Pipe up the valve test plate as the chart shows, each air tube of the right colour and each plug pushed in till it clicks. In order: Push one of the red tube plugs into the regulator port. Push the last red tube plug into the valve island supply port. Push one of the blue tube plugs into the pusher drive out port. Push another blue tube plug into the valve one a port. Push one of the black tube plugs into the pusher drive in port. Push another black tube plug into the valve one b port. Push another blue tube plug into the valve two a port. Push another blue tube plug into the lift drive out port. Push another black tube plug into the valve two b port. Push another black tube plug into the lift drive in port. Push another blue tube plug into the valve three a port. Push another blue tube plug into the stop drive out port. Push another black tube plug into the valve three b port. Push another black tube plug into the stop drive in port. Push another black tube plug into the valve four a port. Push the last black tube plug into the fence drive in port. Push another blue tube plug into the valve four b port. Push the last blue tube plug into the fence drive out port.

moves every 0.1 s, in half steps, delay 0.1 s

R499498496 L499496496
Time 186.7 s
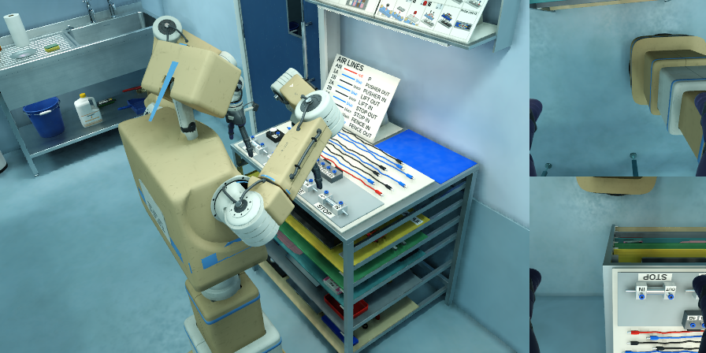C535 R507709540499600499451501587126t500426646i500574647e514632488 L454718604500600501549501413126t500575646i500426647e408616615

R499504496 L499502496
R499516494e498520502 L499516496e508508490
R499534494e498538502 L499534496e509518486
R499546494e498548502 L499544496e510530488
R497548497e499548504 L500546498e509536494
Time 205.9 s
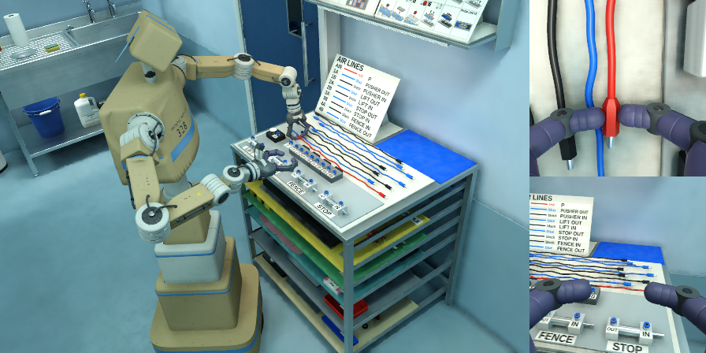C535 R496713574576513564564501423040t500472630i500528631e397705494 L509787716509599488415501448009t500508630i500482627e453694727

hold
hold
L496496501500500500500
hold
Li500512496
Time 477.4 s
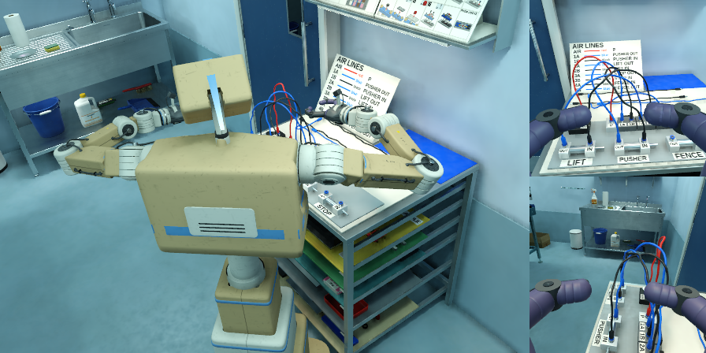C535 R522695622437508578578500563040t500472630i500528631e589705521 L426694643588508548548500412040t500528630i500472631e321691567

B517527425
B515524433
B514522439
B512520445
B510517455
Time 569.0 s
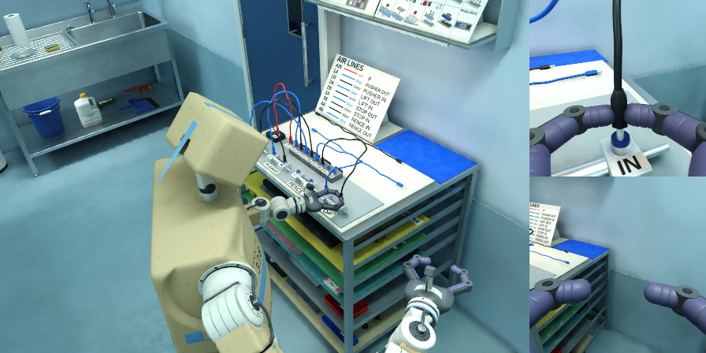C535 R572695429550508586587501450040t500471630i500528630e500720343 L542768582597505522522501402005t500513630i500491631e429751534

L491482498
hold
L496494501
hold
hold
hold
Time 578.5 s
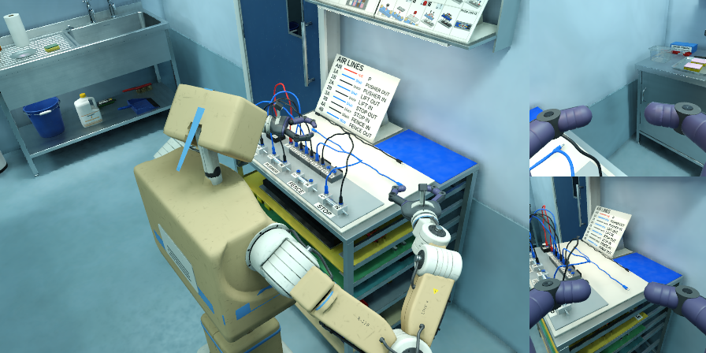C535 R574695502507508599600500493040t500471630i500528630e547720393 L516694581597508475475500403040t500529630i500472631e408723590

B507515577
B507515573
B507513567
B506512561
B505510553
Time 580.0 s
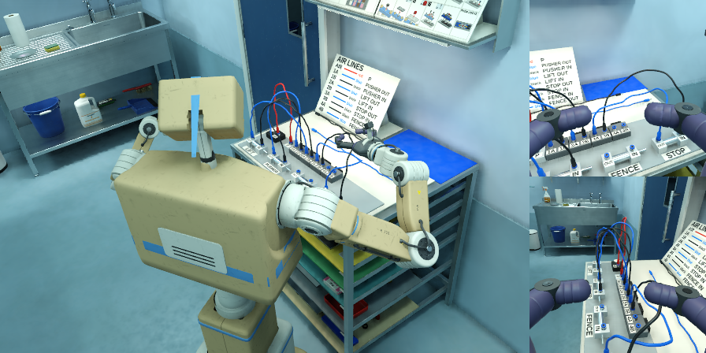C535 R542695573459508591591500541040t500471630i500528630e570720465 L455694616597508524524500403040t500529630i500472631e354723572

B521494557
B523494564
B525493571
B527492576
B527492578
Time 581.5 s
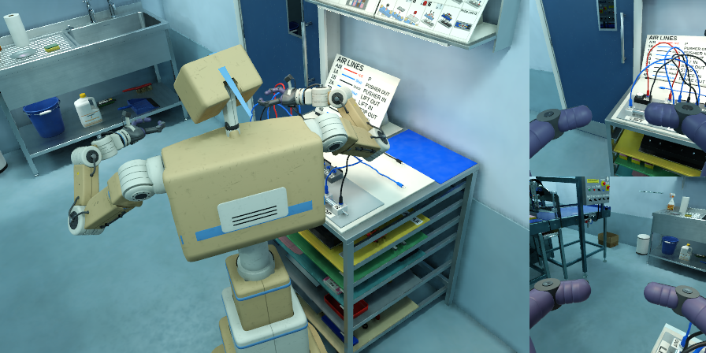C535 R472695652408508538538501592040t500471630i500528630e566720592 L379694623554508584584500446040t500529630i500472631e336723522

B507498520
B503499510
hold
hold
hold
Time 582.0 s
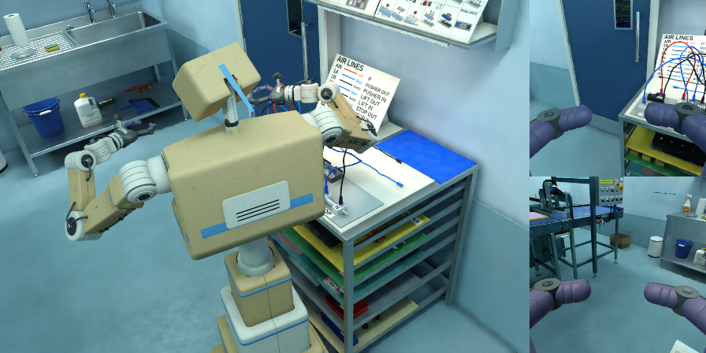C535 R463695656405508532532500595040t500471630i500528630e561720602 L372694621548508587587500451040t500529630i500472631e336723517

hold
hold
R524498497496502491500
R552500496494502481500
R587506497493496477500
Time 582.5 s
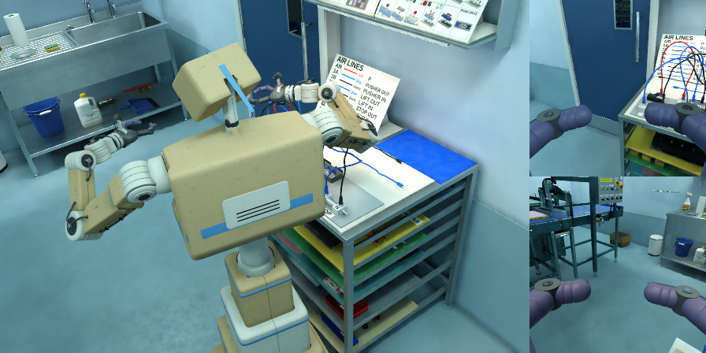C535 R465695656406511532532501595040t500471630i500528630e563718602 L372694621548508587587500451040t500529630i500472631e336723518

R614512497493490479500
R624518497494488483500
R624522497495486485500
R626526496497484486500
R626528494497484486500
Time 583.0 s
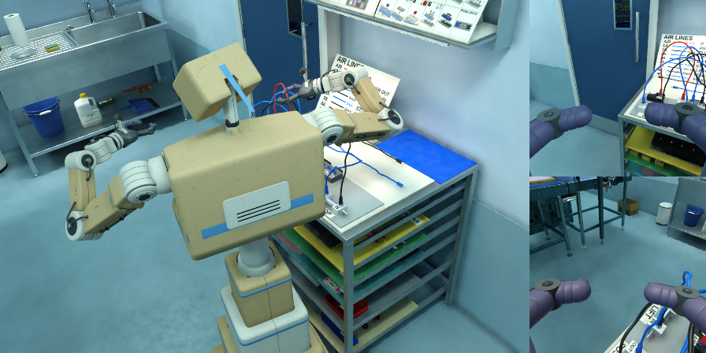C535 R494700655407529524525501597040t500471630i500528630e580703595 L372694621549508587587500451040t500529630i500472631e336723518

R623532493497486486500e538414477
R623536493497486488500e531396483
R623538493499490486500
R621536493499496486500
R621534491498500484500
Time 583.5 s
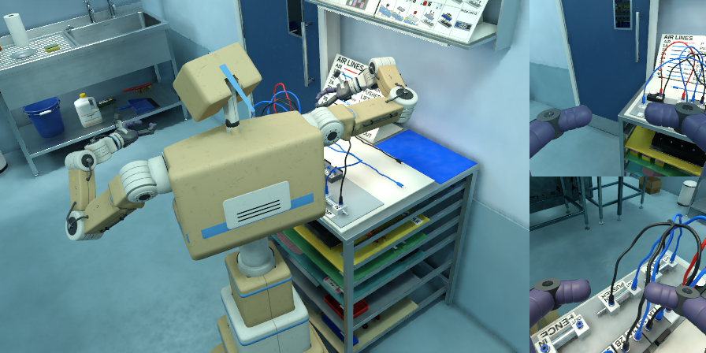C535 R528710655409540512513501599040t500471630i500528630e589681589 L373694621548508587587500451040t500529630i500472631e336723518

R621536491498502482500
R623540491498508480500
R621544491497516478500
R615544493495528477500
R608544490492540475500
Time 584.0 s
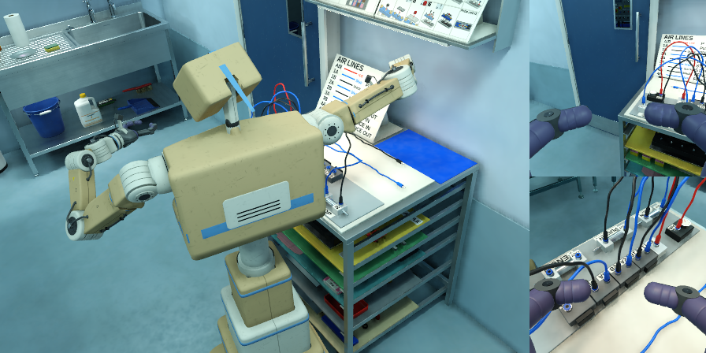C535 R560721653417553516520501598040t500471630i500528630e587665590 L372694621548508587587500451040t500529630i500472631e336723518

R598546490492546473500
R586546491490546472500
R553534490489530480500
R524520490492516490500
R515514493494510491500
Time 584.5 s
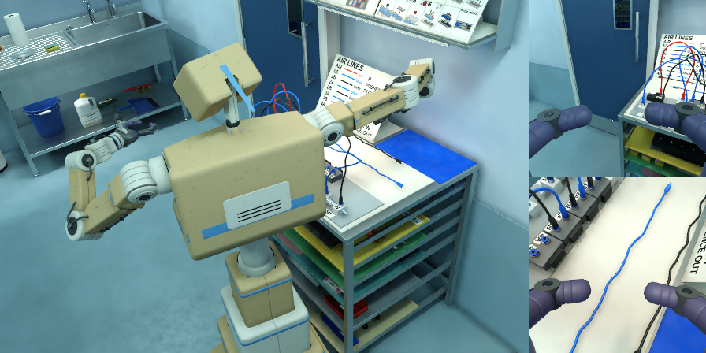C535 R585733653439570537553501585040t500471630i500528630e590672587 L373694621548508587587500451040t500529630i500472631e336723518

R515512495494508493500
R515510493494508493500
R515510493494510493500
R513510495497510495500
R516508497496508493500e506502492
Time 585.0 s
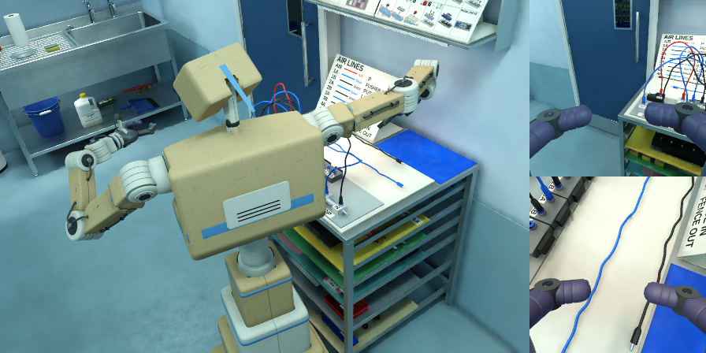C535 R589737652447576539561501579040t500471630i500528630e589675587 L373694621548508587587500451040t500529630i500472631e336723518

R515508495496508493500e510498481
R523520493492514492500e511500477
R541550493482526482500e508506488
R554574494473532473500e495516515
R553582500471528472500e473530555
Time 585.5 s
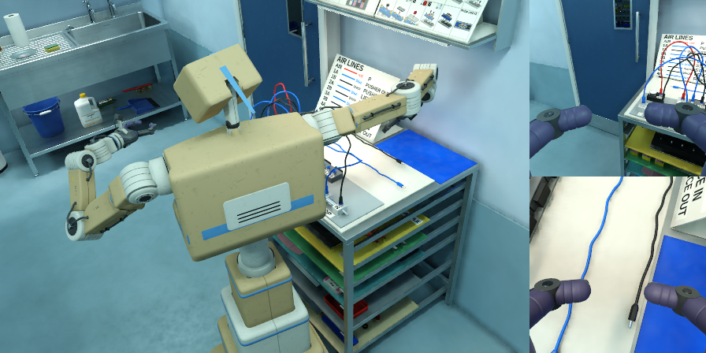C535 R597745652459583538570502571040t500471630i500528630e591676584 L373694621548508587587500451040t500529630i500472631e336723518

R541592501470522474500e446544596
R523586503470516476500e428542606
R511582502470510476500e424542589
R505560503479504480500
R500544502487500487500
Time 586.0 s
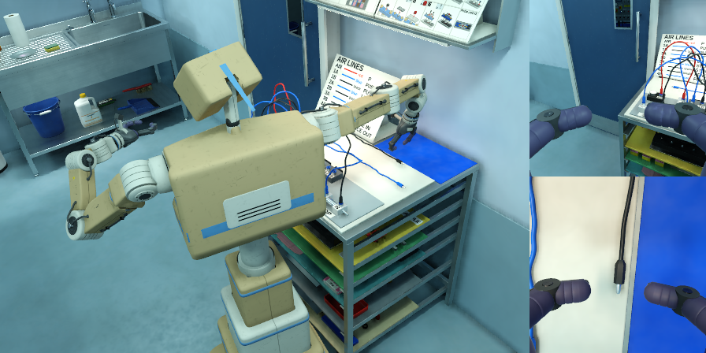C535 R607769652485597518583502556040t500471630i500528630e577686604 L373694621548508587587500451040t500529630i500472631e336723518

R498528498492500494500
hold
hold
hold
hold
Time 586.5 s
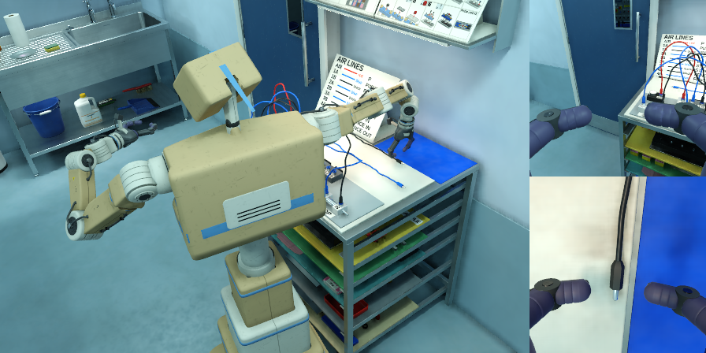C535 R607776652491599512583501556040t500471630i500528630e573691608 L373694621548508587587500451040t500529630i500472631e336723518

hold
R497516495500502500500t500505500i500495500
R492532494500506500500
R493530495i500495500
R498522498t500503500i500495500
R500520498i500496500
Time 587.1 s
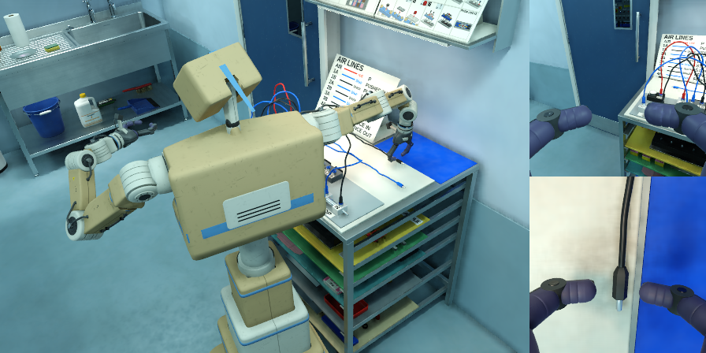C535 R606781652491599512584501553032t500476630i500524630e572694608 L373694621548508587587500451040t500529630i500472631e336723518

R497518497t500502500
R497512497t500503500
R499504496t500501499i500496499
Rt500502500i500499500
Rt500501499i500496499
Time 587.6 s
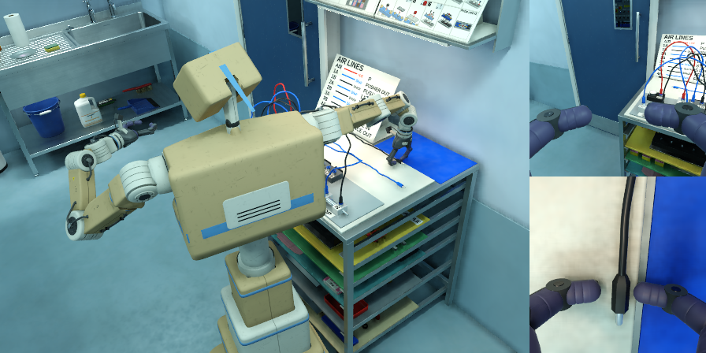C535 R606786652491599512584501554024t500479630i500519630e571697608 L373694621548508587587500451040t500529630i500472631e336723518

Rt500504498i500493497
Rt500507497i500488495
Rt500509497i500487494
Rt500502502i500499503
Rt500498502i500502503
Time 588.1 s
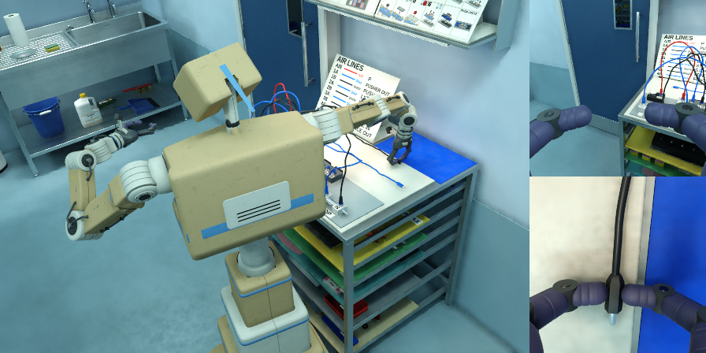C535 R606786652491599512584501554010t500484627i500511627e571697608 L373694621548508587587500451040t500529630i500472631e336723518

Rt500501500i500496499
Rt500500499i500497498
Rt500503499i500496498
R497498497t500503500i500496499
hold
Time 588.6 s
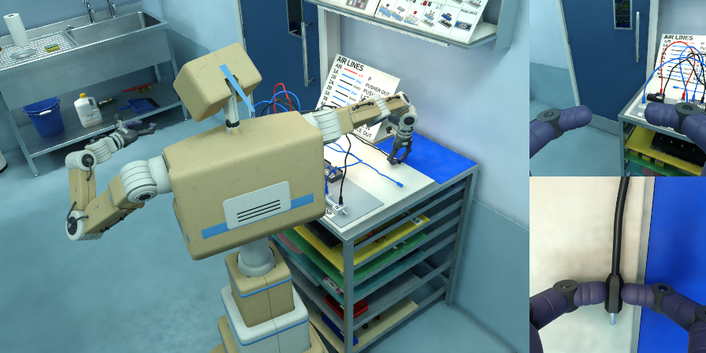C535 R606786652491599512584501554009t500485628i500510628e571697608 L373694621548508587587500451040t500529630i500472631e336723518

hold
R500488498
R498478498502500500500
R492462500507500503500t500503499i500495498
R485450499512500508500t500504499i500494498
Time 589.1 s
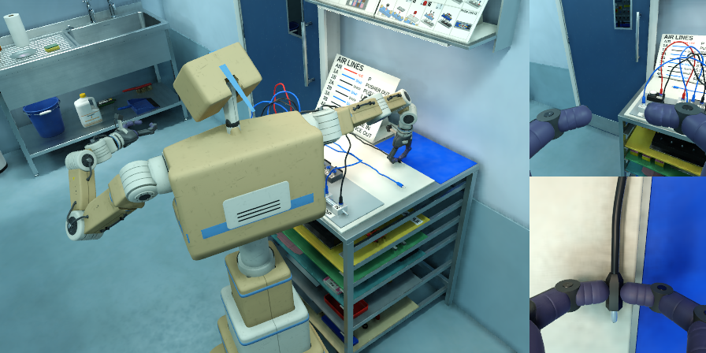C535 R606783653491599513584501554008t500485629i500510629e571696608 L373694621548508587587500451040t500529630i500472631e336723518

R477452499510500510500t500504498i500493497e538470467
R477456499510498508500t500505498i500492496e552474449
R479454505512498506500t500506497i500491495e553480443
R479452507512500506500i500490495e542478450
R477454507510500508500t500507496i500489494e528470461
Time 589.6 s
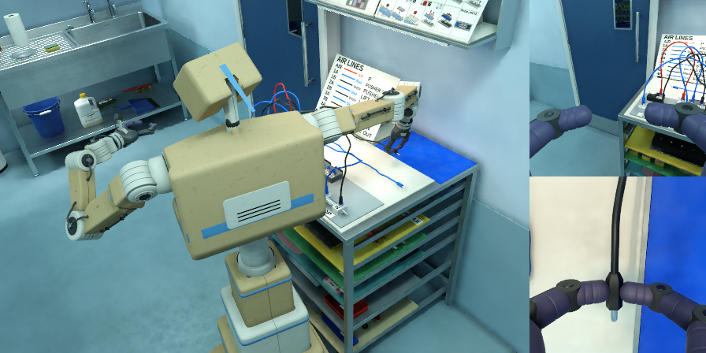C535 R602772655485596523584500554007t500486630i500509630e582689598 L373694621548508587587500451040t500529630i500472631e336723518

R470450511512500510500e524462462
R453432519519498512500t500508495i500488492
R438418524524490517500
R424416525528480523500t500509495i500486491
R422422528528472524500
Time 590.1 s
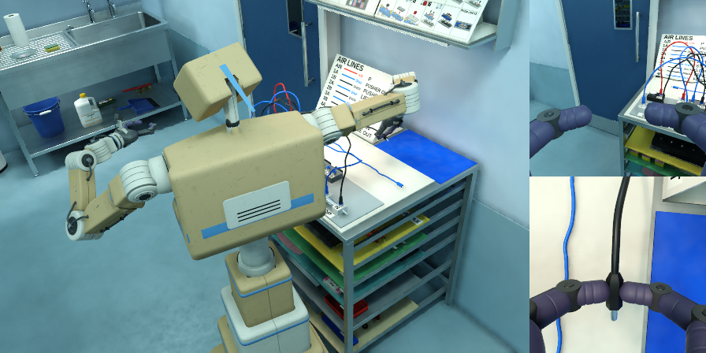C535 R592757660476591535582500557007t500486630i500509630e590677585 L373694621548508587587500451040t500529630i500472631e336723518

R423426532528466526500t500510495i500485490
R431436530524464525500
R442450525519470520500t500511494i500483489
R455466520514478517500
R458470515512480518500t500511493i500482487e470546558
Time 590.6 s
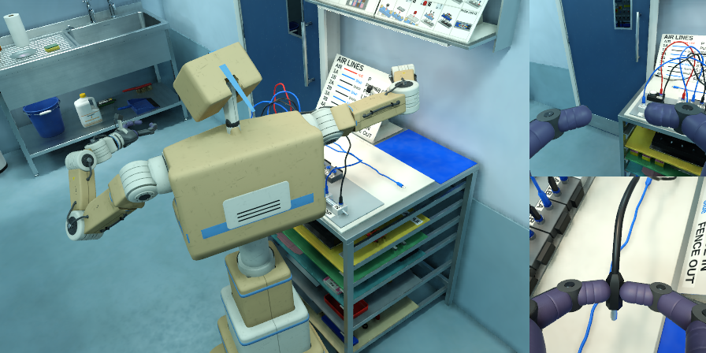C535 R572739669447573542562500578006t500487630i500509630e590676586 L373694621548508587587500451040t500529630i500472631e336723518

R450472513512480518500e462538568
R436468518513478520500t500512492i500481485e454510570 Le500496500
R435468519511478520500e455490563
R436462525513486522500e470494541
R436468527513494524500e492518508
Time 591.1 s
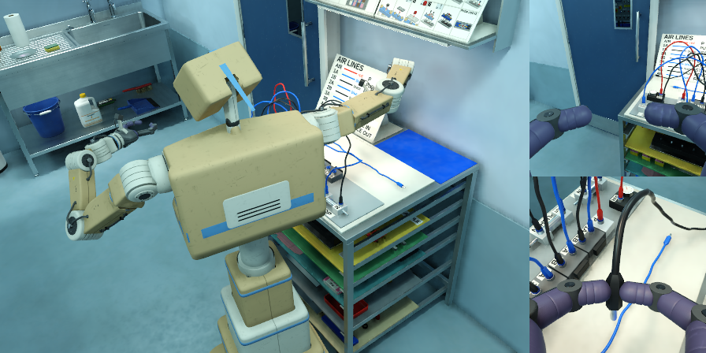C535 R557731675427557538547501588006t500487630i500509630e580681601 L372694621548508587587500451040t500529630i500472631e336722517

R436472525513498524500e504536491
R441478519511502522500e510548479
R458484512508506517500
R473488506507510513500
R482488502508512510500
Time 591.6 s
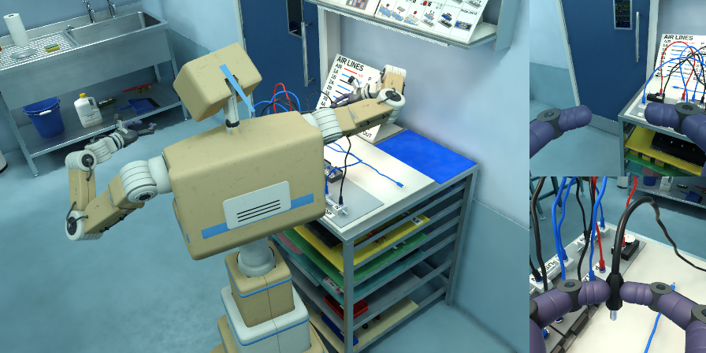C535 R542725681419540543547501588006t500487630i500509630e581690599 L373694621548508587587500451040t500529630i500472631e336723518

R492492500e507526478
hold
hold
hold
B501501499
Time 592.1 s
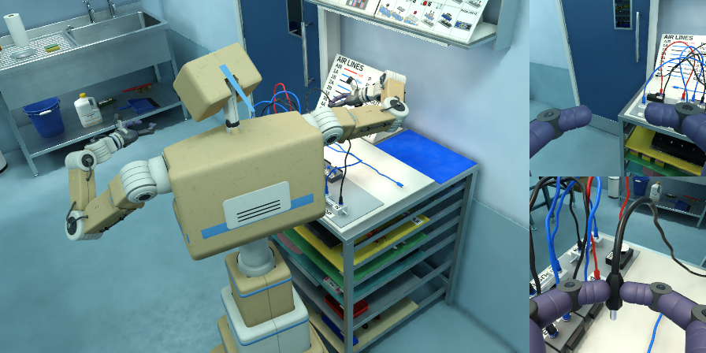C535 R541725682420536548551500586006t500486630i500509630e583696595 L373694621548508587587500451040t500529630i500472631e336723518

B504505495
B508510488
B512515481
B516520475
B520525468
